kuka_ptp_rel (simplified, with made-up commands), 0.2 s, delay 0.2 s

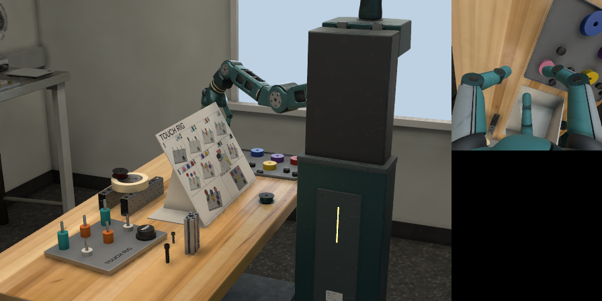R joints -67 67 42 12 -68 163, 317 623 133, 2 5 -100, -10 -99 -5, 62, tips 0 -39 153, 34 20 153, -34 20 153. Torso joints 576. Base. Camera -1653 -436 780, 85 43 -31, 45 -89 -1

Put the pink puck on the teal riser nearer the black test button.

PTP_REL {A1 0.96, A2 -4.08, A3 4.88, A4 1.84, A5 -2.55, A6 -2.57}
GRIP(62.3)
